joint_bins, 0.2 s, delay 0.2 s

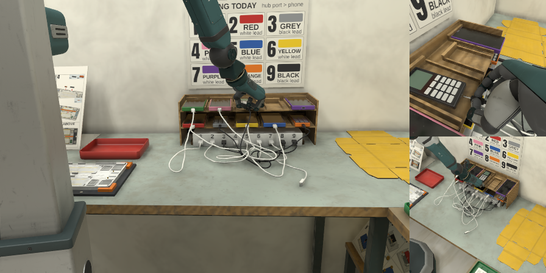R joints 58 70 80 -9 58, 455 -557 942, 56 6 -82, -19 -96 -20, 0, tips 17 36 106, 19 54 108, 6 45 63. Torso joints 854. Base. Camera -591 -261 1178, 95 -14 -29, -15 -99 -3

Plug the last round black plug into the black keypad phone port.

128 129 130 121 127 1 127 129 128 128 128 128 128 128 128 128 128 128 128
